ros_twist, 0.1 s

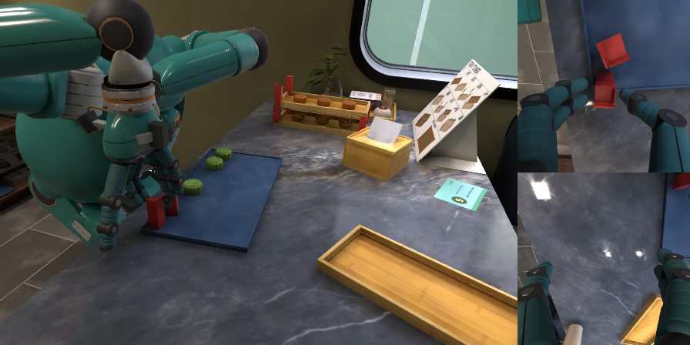R 382 -419 187, 0 0 -100, 0 100 0, 126, tips 0 -75 146, 12 74 147, -12 74 147. L 267 -240 73, 0 0 -100, 100 -1 0, 39, tips 0 28 146, 12 -28 147, -12 -28 146. Base. Camera 668 -775 472, -28 84 -46, 94 33 4

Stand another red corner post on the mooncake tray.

right_twist: {linear: {x: 0.000, y: 0.000, z: 0.000}, angular: {x: 0.00, y: 0.00, z: 0.00}}
right_gripper: {position: 0.126}
right_thumb: {thumb_x: 0.000, thumb_y: 0.000, thumb_z: 0.000}
right_index: {index_x: 0.000, index_y: 0.000, index_z: 0.000}
right_middle: {middle_x: 0.000, middle_y: 0.000, middle_z: 0.000}
left_twist: {linear: {x: -0.002, y: -0.002, z: -0.027}, angular: {x: 0.00, y: 0.00, z: 0.00}}
left_gripper: {position: 0.039}
left_thumb: {thumb_x: 0.000, thumb_y: 0.000, thumb_z: 0.000}
left_index: {index_x: 0.000, index_y: 0.000, index_z: 0.000}
left_middle: {middle_x: 0.000, middle_y: 0.000, middle_z: 0.000}
cmd_vel: {linear: {x: 0.000, y: 0.000}, angular: {z: 0.00}}
